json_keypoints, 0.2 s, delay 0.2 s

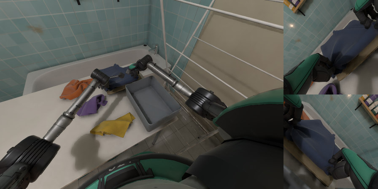R 632 -174 72, 9 -6 -99, 95 31 6, 0, tips 14 42 123, 21 54 126, 4 53 128, -13 47 122, -27 49 109. L 589 34 70, 5 10 -99, -100 -3 -5, 0, tips 26 -53 119, 23 -66 126, 6 -42 121, -12 -51 121, -28 -52 109. Base. Head -20 49. Camera 98 -27 564, 57 -23 -79, -34 -94 2
{"right": {"points": [621.6, -166.3, 191.5, 622.4, -177.0, 71.6, 641.4, -170.9, 72.8], "thumb": [14.0, 41.7, 122.6], "index": [21.4, 54.4, 126.4], "middle": [4.0, 52.8, 127.8], "ring": [-12.8, 47.4, 121.9], "little": [-27.3, 49.3, 109.3]}, "left": {"points": [583.3, 22.3, 189.0, 579.0, 33.9, 69.2, 599.0, 34.4, 70.2], "thumb": [26.2, -53.4, 119.0], "index": [23.1, -66.2, 126.3], "middle": [5.6, -41.7, 120.9], "ring": [-12.2, -50.7, 121.1], "little": [-27.8, -52.2, 109.2]}, "base": [0.0, 0.0, 0.000], "head": [-0.352, 0.851]}

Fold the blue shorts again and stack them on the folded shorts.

{"right": {"points": [620.4, -166.5, 190.4, 620.7, -178.2, 70.6, 639.7, -172.1, 71.7], "thumb": [20.7, 79.1, 99.9], "index": [18.6, 27.8, 113.0], "middle": [5.1, 35.0, 117.7], "ring": [-12.7, 48.0, 121.9], "little": [-27.1, 48.8, 109.3]}, "left": {"points": [582.8, 22.1, 187.8, 577.1, 33.1, 68.0, 597.1, 33.6, 68.7], "thumb": [22.1, -79.1, 101.4], "index": [19.8, -39.4, 115.8], "middle": [5.0, -38.9, 119.3], "little": [-27.7, -52.2, 109.3]}, "base": [0.0, -0.3, 0.000]}
